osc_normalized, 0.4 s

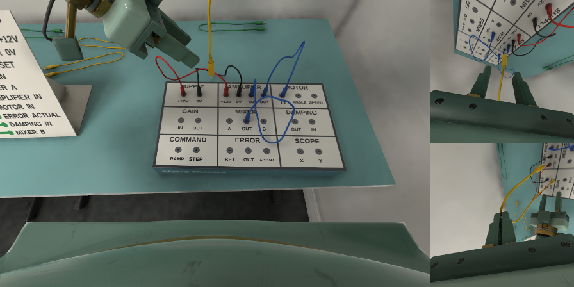R 449 -20 549, 66 11 -74, -74 -7 -67, 2. L 441 48 284, 20 -58 -79, 95 33 0, 40. Base. Head 0 66. Camera 177 0 502, 40 0 -91, 0 -100 0

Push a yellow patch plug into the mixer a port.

[0.000, 0.000, 0.000, 0.000, 0.000, 0.000, 1.00, 0.073, -0.144, -0.276, 0.016, 0.003, -0.002, 0.28, 0.000, 0.000, 0.000, 0.000, 0.000]
